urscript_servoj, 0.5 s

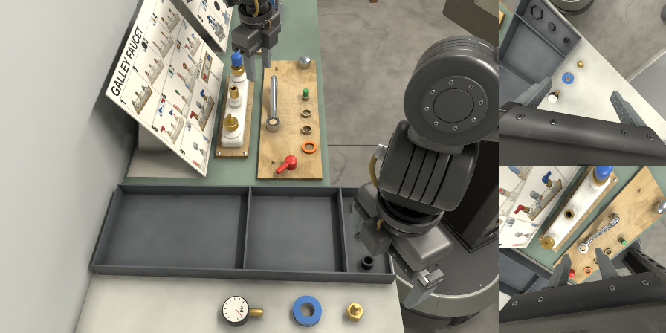R joints 112 33 -119 101 -70 15 39, 539 -276 175, 0 0 -100, -89 -45 0, 46. L joints 111 24 -110 78 -84 21 141, 603 250 239, 0 0 -100, 0 100 0, 110. Torso joints 779. Camera 838 406 761, -22 -58 -78, -90 42 -7
servoj([1.9606, 0.5759, -2.0840, 1.7543, -1.2283, 0.2637, 0.6765]) # right
rq_move(148) # right
servoj([1.9373, 0.4245, -1.9124, 1.3578, -1.4630, 0.3637, 2.4664]) # left
rq_move(0) # left
set_torso([0.779])

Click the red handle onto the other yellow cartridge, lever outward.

servoj([1.9325, 0.4250, -2.0829, 1.7402, -1.1662, 0.2650, 0.4288]) # right
servoj([1.9383, 0.4245, -1.9122, 1.3572, -1.4637, 0.3648, 2.4656]) # left
